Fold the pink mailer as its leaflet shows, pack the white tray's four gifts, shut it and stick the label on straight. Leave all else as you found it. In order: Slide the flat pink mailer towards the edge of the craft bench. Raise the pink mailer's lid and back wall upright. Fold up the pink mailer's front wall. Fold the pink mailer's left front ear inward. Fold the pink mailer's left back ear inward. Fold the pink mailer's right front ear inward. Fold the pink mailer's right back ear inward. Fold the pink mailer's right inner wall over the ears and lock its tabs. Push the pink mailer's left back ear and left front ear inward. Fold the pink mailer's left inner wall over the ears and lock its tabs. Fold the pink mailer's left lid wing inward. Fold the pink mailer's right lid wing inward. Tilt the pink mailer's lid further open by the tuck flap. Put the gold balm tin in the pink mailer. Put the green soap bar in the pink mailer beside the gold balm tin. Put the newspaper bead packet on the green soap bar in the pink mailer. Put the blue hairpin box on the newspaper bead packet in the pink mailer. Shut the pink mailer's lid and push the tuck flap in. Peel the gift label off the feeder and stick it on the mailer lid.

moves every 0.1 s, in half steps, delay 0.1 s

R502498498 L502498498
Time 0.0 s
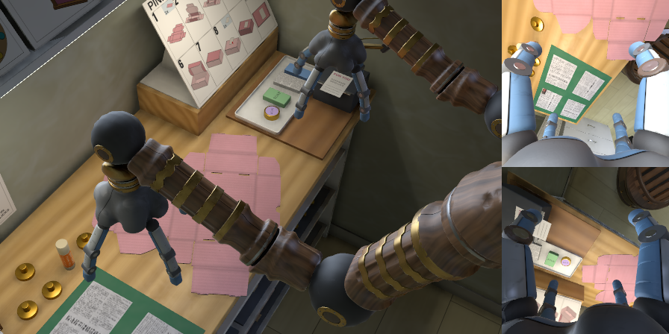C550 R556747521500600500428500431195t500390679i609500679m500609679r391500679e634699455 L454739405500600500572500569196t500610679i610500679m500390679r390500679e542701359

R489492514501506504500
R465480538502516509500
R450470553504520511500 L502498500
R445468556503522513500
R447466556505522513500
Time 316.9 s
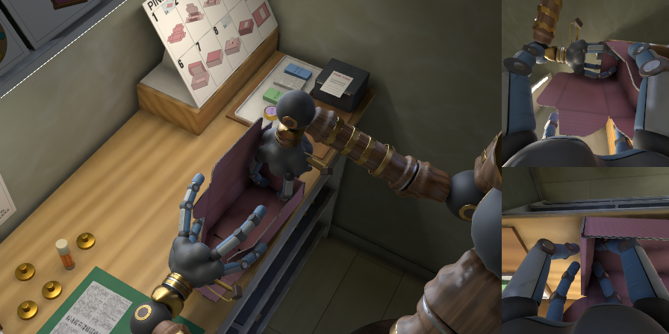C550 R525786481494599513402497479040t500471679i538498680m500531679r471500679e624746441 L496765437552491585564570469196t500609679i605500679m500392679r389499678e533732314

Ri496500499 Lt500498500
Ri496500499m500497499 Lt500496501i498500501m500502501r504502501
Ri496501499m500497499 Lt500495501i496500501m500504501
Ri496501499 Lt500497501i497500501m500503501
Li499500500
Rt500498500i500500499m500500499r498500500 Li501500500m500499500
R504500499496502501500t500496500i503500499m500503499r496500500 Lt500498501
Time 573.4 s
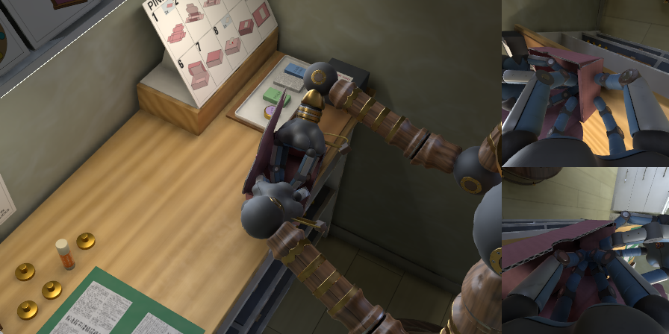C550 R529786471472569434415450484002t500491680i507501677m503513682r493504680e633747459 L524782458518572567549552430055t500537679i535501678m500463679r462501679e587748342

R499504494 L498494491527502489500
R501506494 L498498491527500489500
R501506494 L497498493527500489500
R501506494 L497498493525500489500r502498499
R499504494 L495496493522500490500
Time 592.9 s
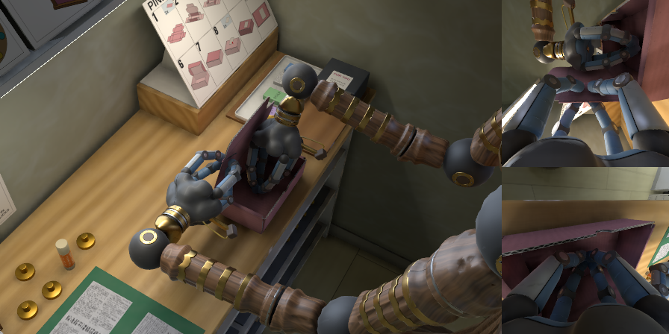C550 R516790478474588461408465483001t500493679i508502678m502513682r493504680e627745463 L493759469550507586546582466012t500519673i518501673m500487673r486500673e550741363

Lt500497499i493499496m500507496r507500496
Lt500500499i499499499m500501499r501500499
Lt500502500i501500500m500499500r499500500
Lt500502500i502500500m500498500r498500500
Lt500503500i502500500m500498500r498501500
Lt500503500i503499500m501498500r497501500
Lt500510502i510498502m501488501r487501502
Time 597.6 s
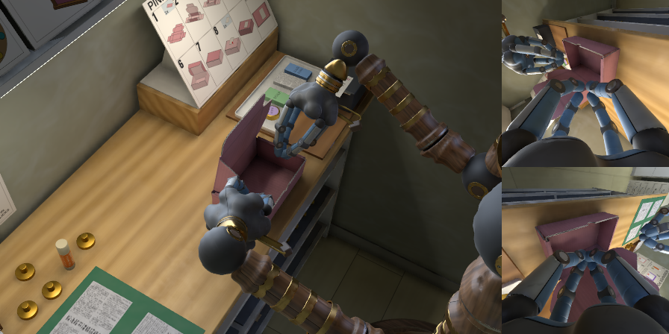C550 R529766487452575455419442490002t500491680i507501678m502512682r493503680e637748455 L505757442514560579533572439014t500514679i515500679m500481679r483500679e584748343

R519486535482496508500t500513489i483499486m498475481r520497483 L525500516482496517500t500494499i494500499m500505499r506500499
R517488534482496508500t500489499i512499500m498502493r492497496 L527498518480496516500i493501499m500506500r507500499
R515488536481498510500t500477500i524500502m498523498r475498501 L524498519481496512500m500505500r507501499
R514490538481498510500t500479501i530500504m498523501r471499502 L522498521482498508500m500506499
R510492539483498511500t500482500i522500502m499522502r477500502 L522502523482500506500m500508499
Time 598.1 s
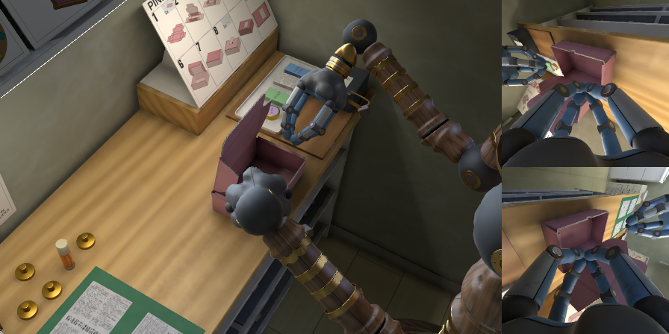C550 R534762497447561442425434500016t500480679i516500677m501516676r486500677e636747462 L512758447502574567525564428005t500510681i511499681m500486680r488499681e586748342

R509496537483498511500 L519504525482498506500t500490495i487501493m500511494r513500493
R509496535480498508500 L517506526481498504500t500482490i475501485m500522486r524500485
R511494537478498508500r498500500 L515508528481498504500t500477486i468500478m500528479r532500478
R506494538478498510500 L511510533483498505500t500474483i464501474m500532476r536500474
R502496537478498510500 L511510535483500505500i464501473m501532476r536500474
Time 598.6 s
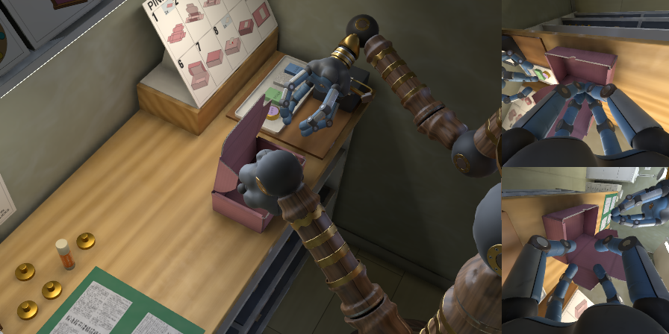C550 R536760507443544431431428511056t500462679i538500679m500538678r463500679e633745471 L516760454497585553523552418000t500509680i510499681m499489680r490500681e580748348

R500496537478498508500 L511512535481500504500t500475483m500533476r536501473
R496496536478498508500 L511514537483498505500m500532476
R494498538478500508500 L508514539483498505500
R494498536480500508500 L509512537483498505500t500475483i464501473m501533475
R496498520489500506500 L506508522
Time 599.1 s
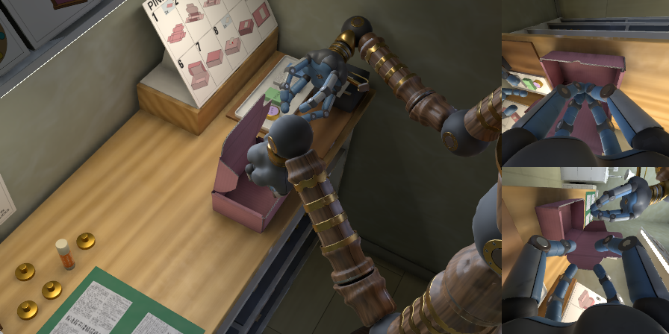C550 R535759518441523422437427526056t500462679i538500679m500538679r462500679e629741483 L518764464492592537523538410000t500508680i509499681m499489679r490499680e572747359

R499498504
hold
hold
hold
hold
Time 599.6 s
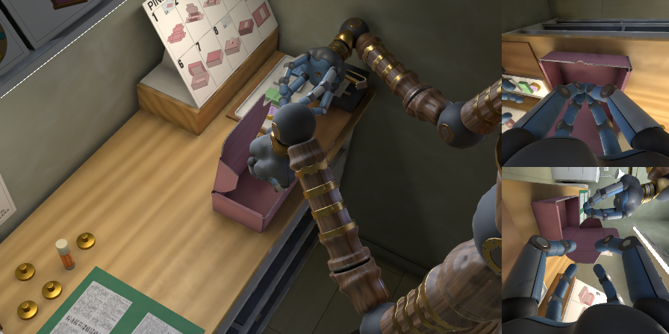C550 R535758521441517421439427530056t500462679i538500679m500538679r462500679e628739486 L519765467491594533523534409000t500508680i509499681m500490679r490499680e570746362

R498500498
R498500498 L501498496
R499500496
hold
hold
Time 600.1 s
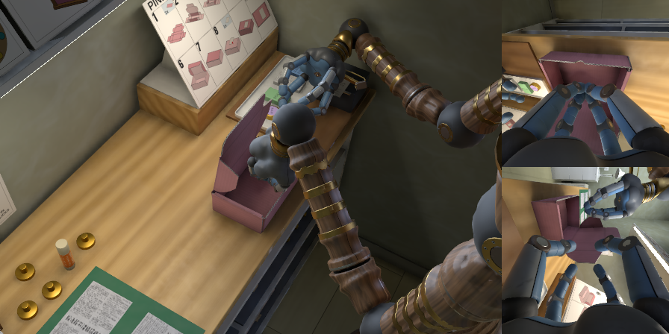C550 R534759521441517421439427530056t500462679i538500679m500538679r462500679e627739486 L519765467491594533523534409000t500508680i509499681m500490679r490499680e570746362

hold
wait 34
R491498506500498502500 L501514506497500497500
R481500514499496506500e486482538 L499530516493500496500
R476500517498496508500 L497534522493500496500
R478500518501496506500 L496534520495500495500
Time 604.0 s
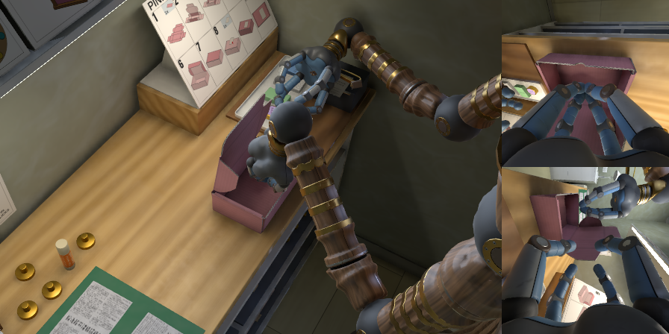C550 R532759523442515420440425529056t500462679i538500679m500538679r462500679e626737490 L519769469493595530523531408000t500508680i509499681m500490679r490499680e568745364

R477498513501496506500 L494532517495500495500
R475498511500496508500 L493534515495500497500
R475498511500496508500 L491534514495500497500
R475498513501498506500 L489534514493500494500
R473496513500498502500 L487534514493500494500
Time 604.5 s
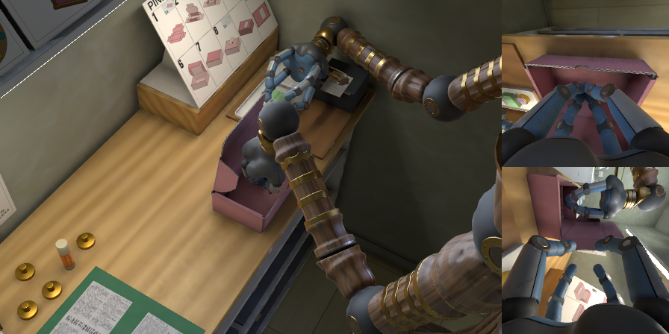C550 R525759527445510417445421527056t500462679i538500679m500538679r462500679e619731499 L517780475497597524524523406000t500508680i509499681m500490679r490499680e564744369

R473496513498496500500 L486532516493500496500
R471494510498494500500 L487534512493500496500
R470494508498496500500 L490534508495500495500
R471494502498496500500 L495526503497500497500
R477494495 L498514500498500500500
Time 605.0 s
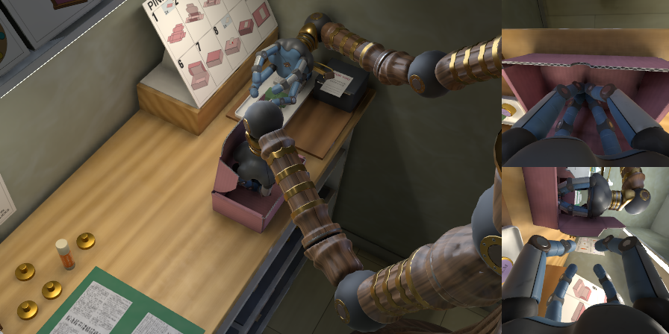C550 R517759531448507415444421527056t500462679i538500679m500538679r462500679e610722509 L514789478502599517525516405000t500508680i509499681m500489679r491499680e559741375

R477494485 L501516496t500474483i463501472r537501473
R477496481 L501520496498500500500
R486498487500500500500 L501522496
Lt500476483i464502473r535501474
Lt500476484m500533476
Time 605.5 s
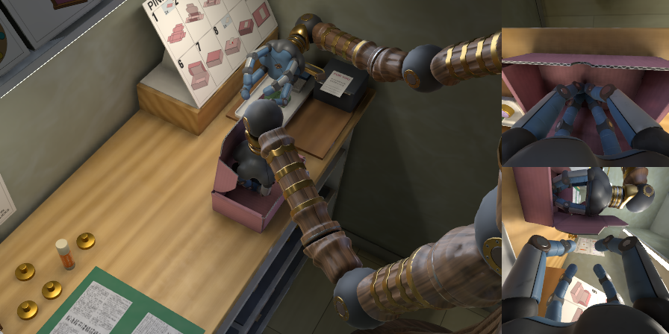C550 R512758528449507414444422527056t500462679i538500679m500538679r462500679e606719510 L513789478501599515526514404000t500508680i509498681m500489680r491499680e558740377

Lt500475483m500533475
Li463502472m500534474r536501473
hold
R499496496
hold
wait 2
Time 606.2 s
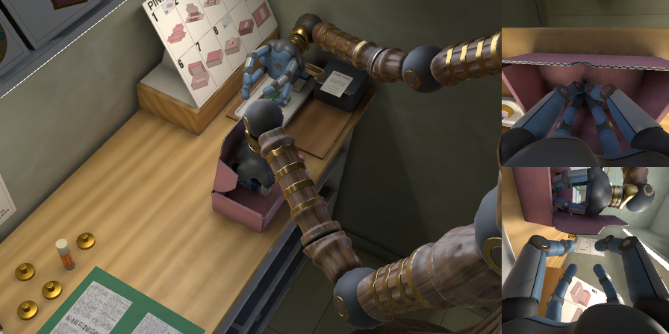C550 R512758528449507414444421527056t500462679i538500679m500538679r462500679e606719510 L513789478501599515526514404000t500508680i509498681m500489679r491499680e558740377

R495498487
R489498475502500502500
R492500472
R500502473502500502500
R509504477
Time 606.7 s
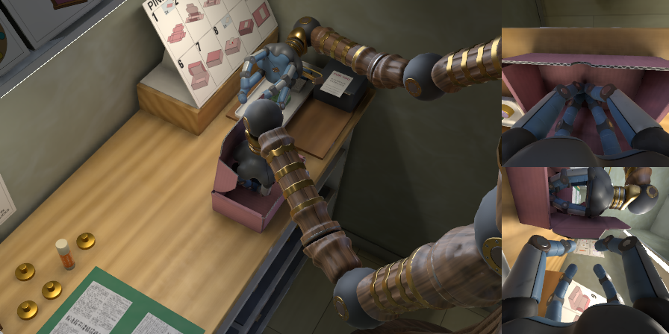C550 R510758524449507414445421526056t500462679i538500679m500538679r462500679e607722506 L513789478501599515526514404000t500508680i509498681m500489679r491499680e558740377

R514504483
R518502483
R519502479
R517502477
R517504477i501498501
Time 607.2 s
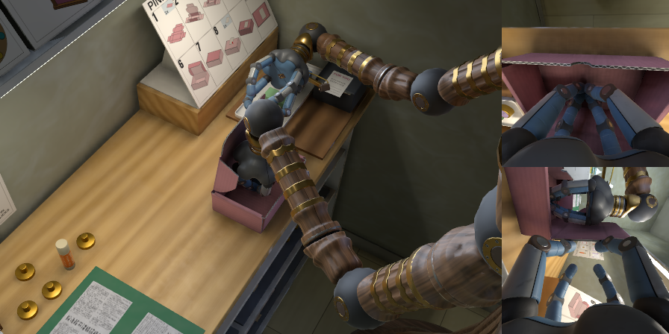C550 R514759519449507414445420526056t500462679i537501678m500538679r462500679e611728500 L513789478501599515526515404000t500508680i509498681m500489679r491499680e558741376

R515504477
R514502474
R510502473t500499501i503497501
R506502473
R500502469t500499501i505498502
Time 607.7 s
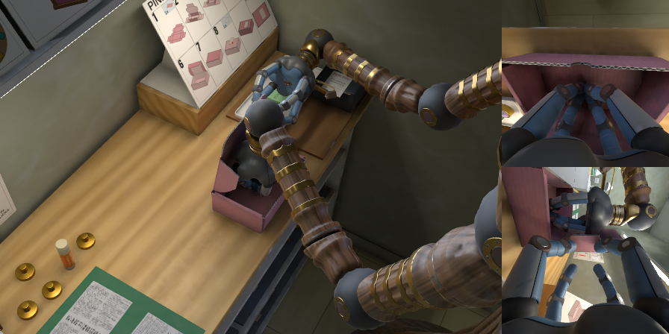C550 R518760513449507414445420526056t500463679i535501678m500538679r462500679e616733494 L513789478501599515526515404000t500507679i509498681m500489679r491499680e558741376

R496502471
R492502472i506498502
R490502471i506498502
R487502475t500500499
R482500478
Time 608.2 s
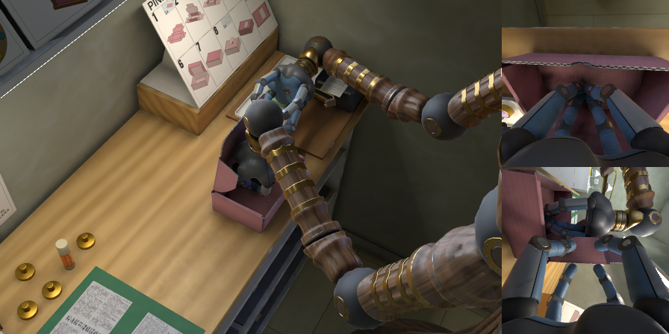C550 R516761506449507414445420526056t500462679i539498679m500538679r462500679e617736489 L513789478501599515526514404000t500508680i509498681m500489679r491499680e558740377

R480498479i502501501
R481498482
R488498487i499502500
Ri497501499m500499500r501500500
Rt500503499i491501497m500495498r506500498
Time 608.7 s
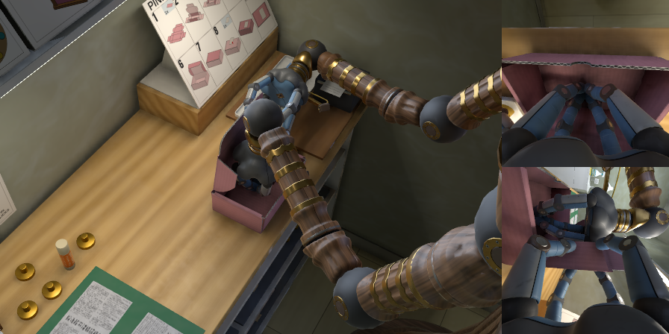C550 R512760502450507414445420526057t500462678i541499680m500538679r462500679e616736487 L513789478501599515526514404000t500508680i509498681m500489679r491499680e558740377

Rt500505498i490501496m500493497r507500497
Rm500494498r506500498
hold
Rm501498500r501500500
Rt500496502i501499500m501505502r493500502
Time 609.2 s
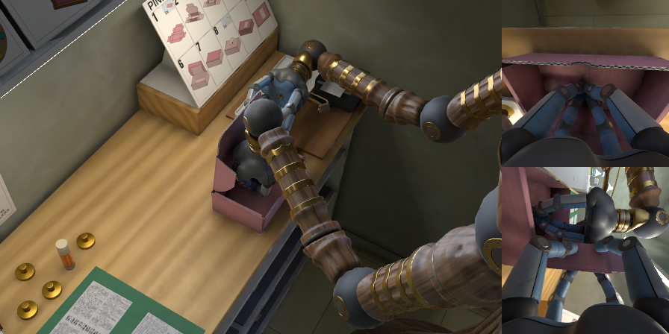C550 R512760502449507414446420526047t500466677i537500678m499533677r469500676e616736487 L513789478501599515525514404000t500508680i509498681m500489679r491499680e558740377

Rt500497502r497500502
R497500497t500503502m500504502r503500502
R493500494t500510501i501500501r510500501
R493498492500500498500t500499500r511500500
R493498494t500502498i494500498m500493497r503500497
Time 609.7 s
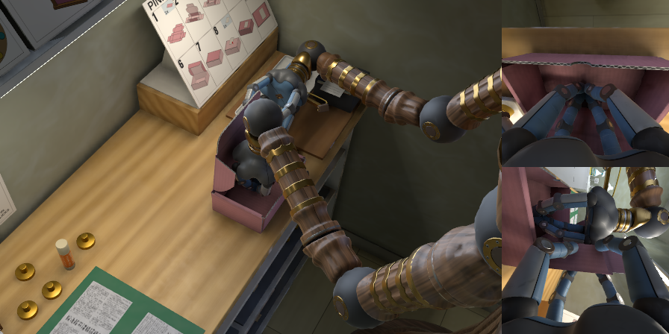C550 R512760502449507414445420526049t500469680i539500679m500538679r471500679e616736487 L513789478501599515526514404000t500508680i509498681m500489679r491499680e558740377

R493498492498500498500t500502497i491500497m500491497r502500497
R491498492t500507498i490500497m500490497r501500498
Rr504500499
Rt500504499i493499498m500495499r505500498
Rt500504499i495500499m500495499r506500498
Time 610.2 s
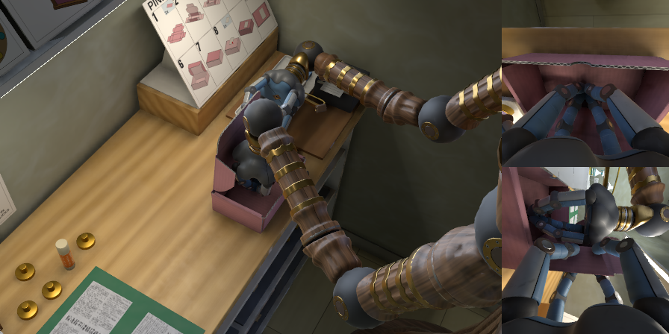C550 R510760501450507414444421526037t500472677i530500677m500528676r475500677e615736487 L513789478501599515525514404000t500508680i509498681m500489679r491499680e558740377

Rt500505498i495501498m500494498r506500497
Rt500505498i495501498m500494498r507499497
Rt500505498i494501498m500494498r508499497
R500498498t500505498i494501498m500494497r508499496
Rt500505498i494501498m500495498r509499496
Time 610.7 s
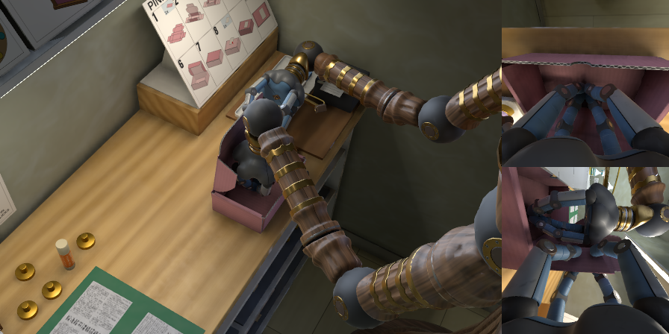C550 R510760501450507414444421526025t500477675i525500675m500521674r480500675e615736487 L513789478502599515526514404000t500508680i509498681m500489679r491499680e558740377

Rt500505498i494501498m500495498r509499496
Rt500505498i494501497m500495498r510499495
Rt500505498i493501497m500494498r510499495
Rt500505498i493501497m499494497r511499494
Rt500505498i494501498m499493497r512499494
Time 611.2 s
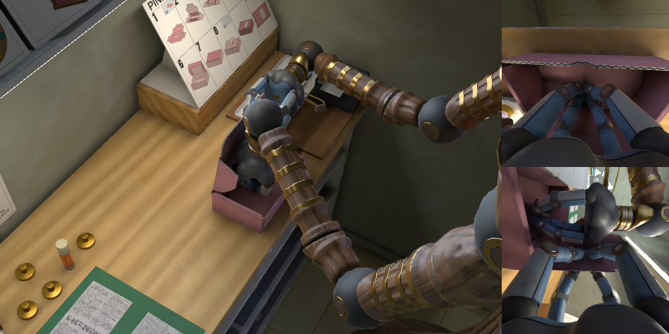C550 R510760501450507414444421526014t500482674i518500673m499516673r484500674e615736487 L513789478501599515526514404000t500507680i509498681m500489679r491499680e558740377

Rt500505498i494501498m500493497r513499493
Rt500503499i496501498m500496498r509499495
Rt500500499i499500499m501500500r502500499
Rt500499500i501500500m501502500r499500500
Rt500498500i502500500m501503500r498499500
Rt500497500i503500500m501503500r498499500
Rt500497500i503501500m501503500r498499499
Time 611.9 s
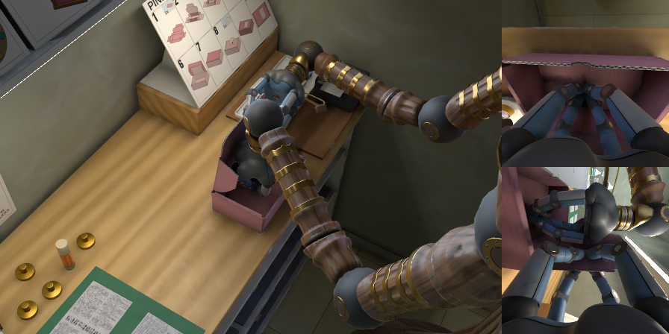C550 R510760501450507414444421526014t500482674i518499673m498516672r483501674e615736487 L513789478501599515526514404000t500507680i509498681m500489679r491499680e558740377

Rt500490502i511501502m501510502r489499501
Rt500483504i518501504m502519505r481499503
Rt500484504i521501505m502518505r479499504
Rt500491503i519501505m501511504r489500504
R502500500i514502503r497500502
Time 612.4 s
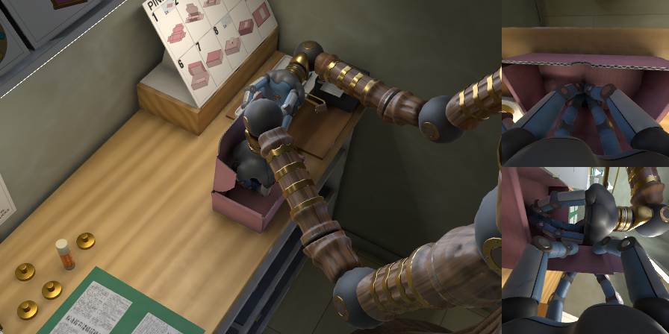C550 R510760501450507414444421526048t500465677i536499677m500533677r466500677e615736487 L513789478501599515526514404000t500508680i509498681m500489679r491499680e558740377

R514500513i499500501
R526502524t500499501i492500500
R528502532
R527498534500500498500i495500499
R526494532501502494500i493501498
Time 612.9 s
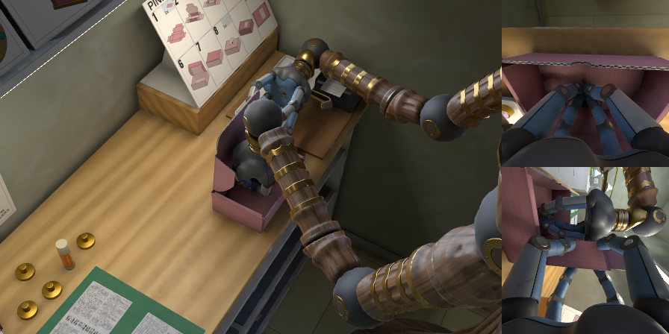C550 R515760505449507414444421527058t500461680i543499681m499539679r462500679e617736488 L513789478501599515525514404000t500507680i509498681m500489679r491499680e558740377

R524488530504502491500t500501499
R525476526504502489500i498500499
R522464521507504485500
R514460511513506486500i501500500 L503522497505500503500
R505460503519506488500e518508494 L503522495511500506500
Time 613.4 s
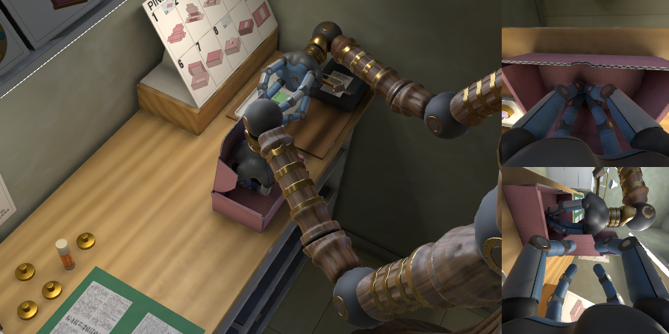C550 R522756514448515416438426526056t500462679i537500678m500538679r462500679e620736490 L513789478501599515526514404000t500508680i509498681m500489679r491499680e558740377

R500460498524506491500e516508491 L503520495513500507500
R501458496528508494500e513506488 L503520497511500506500
R501460496530508494500e509506488 L503520497511500506500i463502472
R501462496530508494500 L503520497512500509500
R499464494530506494500 L503520495512500509500
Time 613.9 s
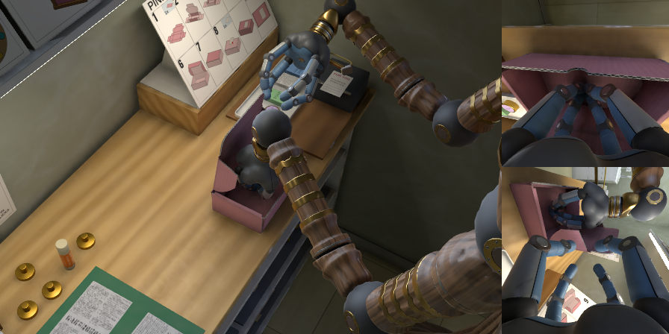C550 R523746515444539427432428513056t500462679i538500679m500538679r462500679e624738486 L514789478495597524524525406000t500507679i509498680m500489680r491498680e563743370

R498468491528506492500 L503518497513498507500
R494472489528508492500 L503518497513498507500
R493474484530508492500 L502518498512500509500
R490476478530506492500 L503518497510500508500
R487478473530506492500 L503518497509500508500
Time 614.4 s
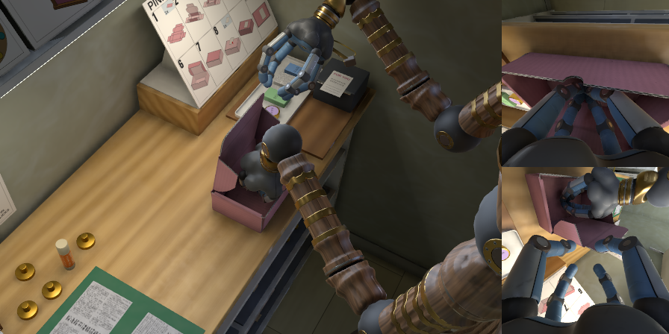C550 R522738513443562446427431497056t500462679i538500679m500538679r462500679e625740483 L514789478488593535523537410000t500507679i509498680m500488680r490498680e569746363

R484480470530508492500 L502518498505500505500
R481482465530508492500
R481486463530508492500
R483490466528508492500
R483494466529506490500
